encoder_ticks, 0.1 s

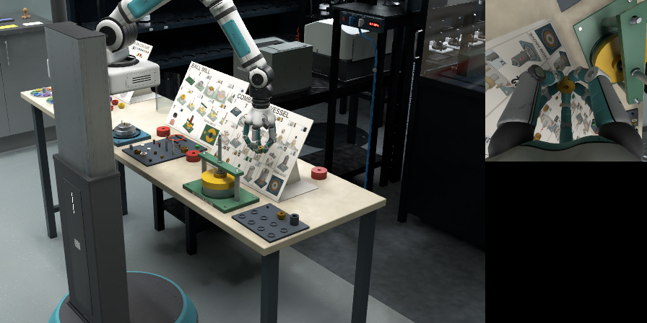R joints 59 46 102 0 32 -157, 337 -454 1014, 0 0 -100, -14 99 0, 24, tips 0 -20 146, 18 -6 146, 11 16 145, -11 16 146, -18 -6 146. Torso joints 902. Base. Camera -1011 -2031 1855, 58 72 -40, 78 -63 1
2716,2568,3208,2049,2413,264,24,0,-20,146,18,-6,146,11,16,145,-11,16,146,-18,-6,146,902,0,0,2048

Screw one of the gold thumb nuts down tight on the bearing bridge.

2694,2503,3315,2045,2376,273,9,0,-10,140,2,-1,136,2,3,136,-2,2,136,-2,-1,136,902,0,0,2048
